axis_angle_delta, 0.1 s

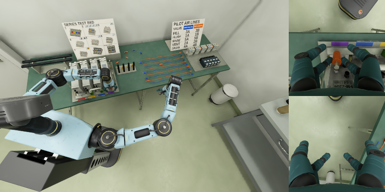R 489 -494 168, -6 6 -100, 74 68 0, 112, tips 19 -74 128, 19 73 128, -19 25 130, -19 -25 130. L 477 -29 74, -1 0 -100, -53 85 0, 49, tips 19 32 131, 19 -33 131, -19 -18 130, -19 18 129. Base. Camera 67 -362 966, 43 3 -90, 25 -96 9

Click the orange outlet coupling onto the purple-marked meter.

right position: 0.0 0.0 0.0
left position: 0.0 0.0 -1.8; rotation: -0.41 -0.88 0.22 0.2; gripper: 4.9; thumb: 0.0 -0.1 0.0; index: 0.0 0.0 0.0; middle: 0.0 1.6 -0.7; ring: 0.0 -1.6 -0.7
base: 0.0 0.0 0.0
